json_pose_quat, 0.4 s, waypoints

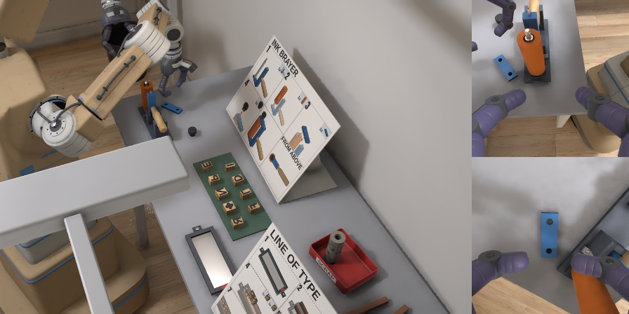R 474 -136 85, 0 0 -100, -97 -24 0, 35, tips 0 -26 130, 0 25 131. L 416 27 166, -25 -66 -71, -94 35 0, 46, tips 0 32 146, 0 -31 147. Base. Camera -356 -1225 1266, 49 47 -74, 72 -69 4
{"right": {"position": [0.474, -0.136, 0.085], "rotation": [0.002, 0.788, -0.615, -0.001], "gripper": 0.035, "thumb": [0.000, -0.026, 0.130], "index": [0.000, 0.025, 0.131]}, "left": {"position": [0.416, 0.027, 0.166], "rotation": [0.315, 0.525, -0.760, 0.217], "gripper": 0.046, "thumb": [0.000, 0.032, 0.146], "index": [0.000, -0.031, 0.147]}, "base": [0.000, 0.000, 0.000]}

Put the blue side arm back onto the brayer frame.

{"right": {"position": [0.477, -0.139, -0.001], "rotation": [0.002, 0.812, -0.584, -0.001], "index": [0.000, 0.026, 0.131]}, "left": {"position": [0.415, 0.027, 0.166], "rotation": [0.315, 0.526, -0.760, 0.217], "thumb": [0.000, 0.031, 0.146], "index": [0.000, -0.031, 0.146]}}
